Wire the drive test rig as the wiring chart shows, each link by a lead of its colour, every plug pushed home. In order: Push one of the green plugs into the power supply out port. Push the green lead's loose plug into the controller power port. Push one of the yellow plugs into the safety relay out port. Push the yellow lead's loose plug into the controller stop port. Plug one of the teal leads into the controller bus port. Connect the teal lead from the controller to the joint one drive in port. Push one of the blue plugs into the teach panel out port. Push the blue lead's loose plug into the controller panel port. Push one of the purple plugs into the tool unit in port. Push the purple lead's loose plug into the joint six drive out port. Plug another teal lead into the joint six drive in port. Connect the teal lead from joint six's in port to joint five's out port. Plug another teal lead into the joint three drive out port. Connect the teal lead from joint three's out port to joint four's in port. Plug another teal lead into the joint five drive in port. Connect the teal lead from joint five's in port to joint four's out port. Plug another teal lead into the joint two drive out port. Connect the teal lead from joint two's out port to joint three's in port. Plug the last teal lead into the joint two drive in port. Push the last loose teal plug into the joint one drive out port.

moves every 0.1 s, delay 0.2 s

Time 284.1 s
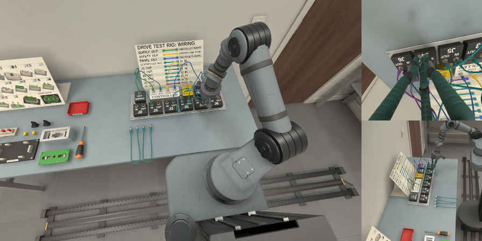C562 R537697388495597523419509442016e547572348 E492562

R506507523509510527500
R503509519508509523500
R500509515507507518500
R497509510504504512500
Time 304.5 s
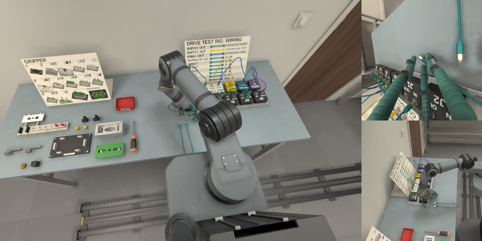C562 R528720373565573478438534430031e493612369 E492562

R501505500
R499504500
R499503499
hold
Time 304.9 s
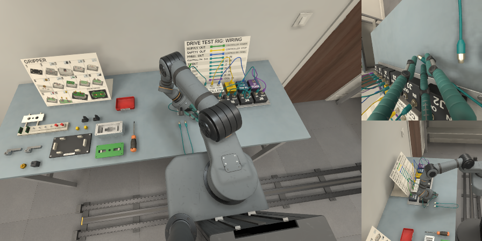C562 R529722373565573478438535430023e493613369 E492562

hold
hold
hold
R500493500502502504500
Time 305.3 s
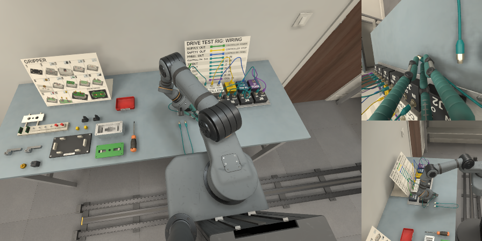C562 R529722373565573478438535430017e493614369 E492562

R502484502504504509500
R506478504507506514500
R510476505509509518500
R515478507511512521500
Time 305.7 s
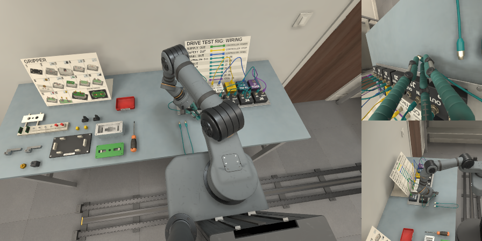C562 R529717373557580480432532434017e496606370 E492562

R519480509512514523500
R521482510513516524500
R521483510514517524500
R522484511516517522500
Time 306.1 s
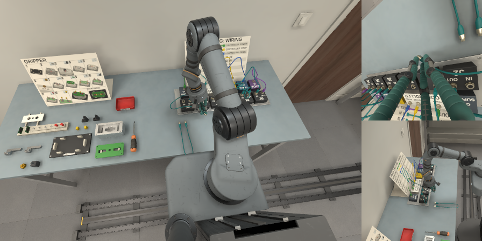C562 R536708377525596489414517453017e518582371 E492562

R522485512517518521500
R520488513518519520500
R518491517519520518500
R516496522520519515500
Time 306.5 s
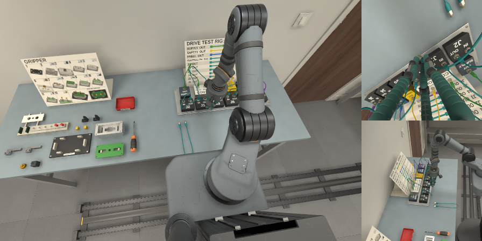C562 R545700382493599512402495479017e548569365 E492562

R515500526522519513500
R513505529522518511500e521537507
R510508528520516508500
R506510524517513505500
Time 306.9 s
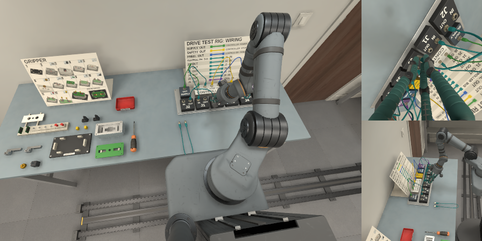C562 R551699392480587545403476503017e566573363 E492562

R503511519514509503500
R501509513509506502500
R500506507505503501500
R499504503
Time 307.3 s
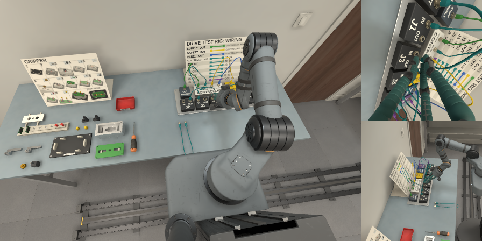C562 R554703401483572567407466513017e567591367 E492562

R499502501
hold
hold
hold
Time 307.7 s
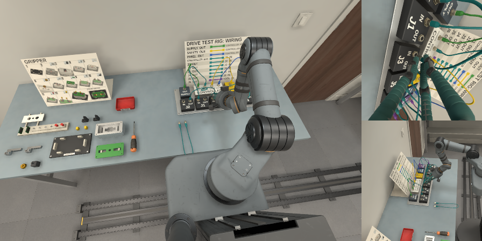C562 R553704402484570569407465513017e566595368 E492562

hold
R500503501502501501500
R501506502503501502500
R501506502
R501505501
R500505500
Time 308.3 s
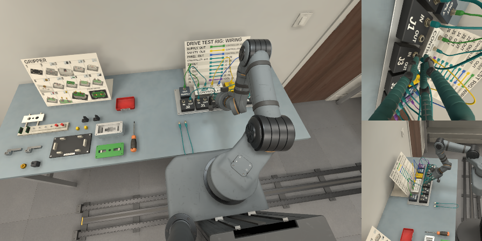C562 R554705403483568571408464513017e566598368 E492562

R500505500
R500507499
R500510498499500500500
R500513497
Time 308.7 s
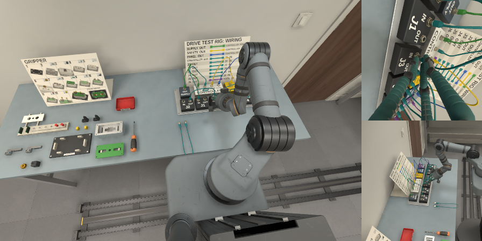C562 R554707403483568571408463513017e567601369 E492562

R500515496496500500500
R500513497
R500510498
R500505499497501499500
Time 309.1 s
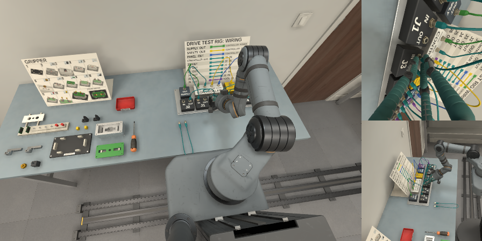C562 R553709403483567572408463512017e567604369 E492562

R500502500498501499500
R500501500
R500501500499500500500
hold
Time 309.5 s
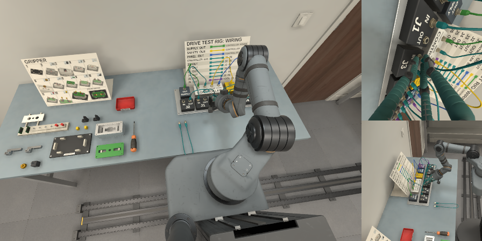C562 R554710403483568572408463513017e567603369 E492562

hold
R500500500
R500499501500500500511
hold
hold
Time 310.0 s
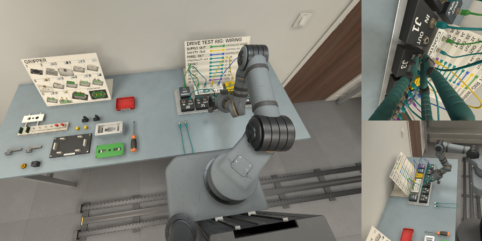C562 R554710403483568571408463513017e567603369 E492562

hold
R500500499
R501494492500497498500
R502488485499494495500
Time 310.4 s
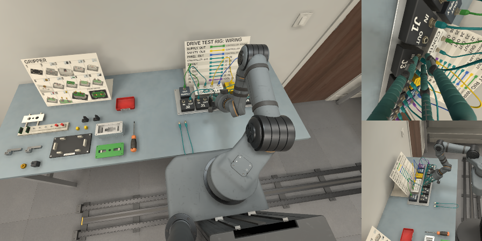C562 R554709403483568571408463513027e567603369 E492562

R500485479499491490500
R497485476498487486503
R491489477498482482500e485480493
R487494478498478480500e476481488
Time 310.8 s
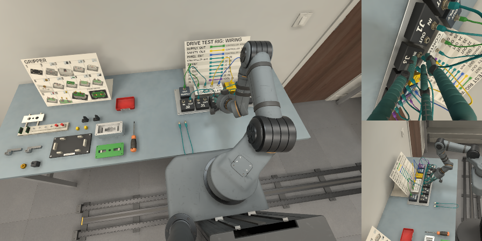C562 R554706398483570570405469508028e567598367 E492562

R485496478498475478500e472481484
R484497480498474478500e471482483
R483500480498474479500e470484481
R481499481498474479500e471485480
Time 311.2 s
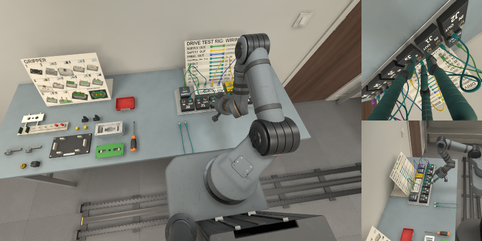C562 R549700387484577562403500475031e558589363 E492562

R480500482499473480500e471488480
R479501484499473481500e474489479
R477501488500472481500e473491479
R476503488501472482500
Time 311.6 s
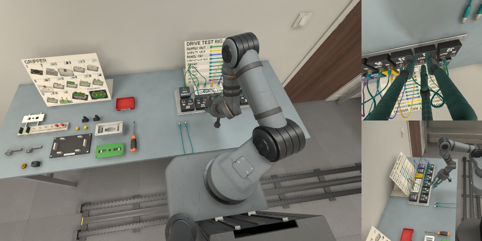C562 R541701378486583555426528439031e545584354 E492562

R475502489502472482500
R474503489503472482500
R474503489504472482500
R475503488504472483500
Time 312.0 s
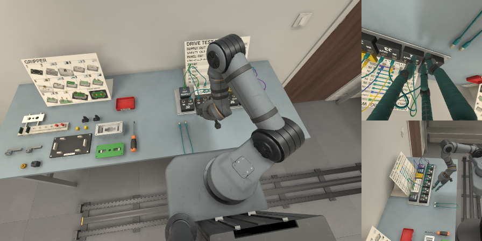C562 R530702373488585551469545417031e531581348 E492562

R475504486505472483500
R475505486506472483500
R475506485507472482500e487503456
R476506484507473482500e493504452
